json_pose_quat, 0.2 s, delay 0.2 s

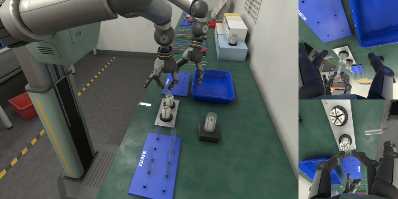R 448 49 122, 4 11 -99, -99 11 -2, 13, tips 0 -16 145, 23 91 138, 0 15 146, -23 91 138. L 530 165 106, -15 -34 -93, 92 -39 0, 105, tips 0 62 145, 23 -102 129, 0 -61 147, -23 -102 129. Base. Camera 560 -671 568, -21 79 -58, 97 24 -3
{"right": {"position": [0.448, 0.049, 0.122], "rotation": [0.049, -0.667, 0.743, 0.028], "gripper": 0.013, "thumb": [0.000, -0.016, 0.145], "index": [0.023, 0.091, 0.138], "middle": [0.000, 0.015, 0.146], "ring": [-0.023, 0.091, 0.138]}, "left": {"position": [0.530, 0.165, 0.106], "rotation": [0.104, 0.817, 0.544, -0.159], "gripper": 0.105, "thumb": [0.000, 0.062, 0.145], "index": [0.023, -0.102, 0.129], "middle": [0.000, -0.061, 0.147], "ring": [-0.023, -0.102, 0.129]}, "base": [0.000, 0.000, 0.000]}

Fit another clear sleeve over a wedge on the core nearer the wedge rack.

{"right": {"position": [0.451, 0.054, 0.120], "rotation": [0.010, -0.668, 0.744, 0.024], "gripper": 0.000, "thumb": [0.000, -0.013, 0.144], "middle": [0.000, 0.010, 0.145]}, "left": {"rotation": [0.104, 0.817, 0.545, -0.159], "gripper": 0.106, "thumb": [0.000, 0.063, 0.145]}}
